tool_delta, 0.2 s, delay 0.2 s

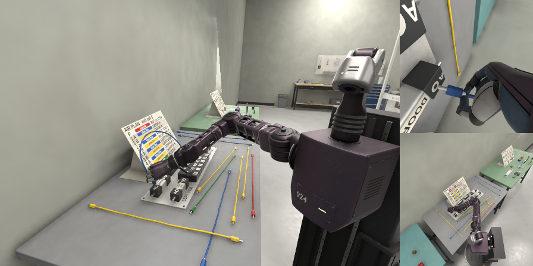R -205 454 749, -71 56 42, -51 0 -86, 0, tips 15 30 90, 16 45 92, 6 38 53, -9 37 46, -19 35 42. Base. Camera 541, 1 31 95, 100 -2 0

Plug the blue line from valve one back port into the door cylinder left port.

R505499503t501512494i502489493m500500500r500500500l500500500 B500500500
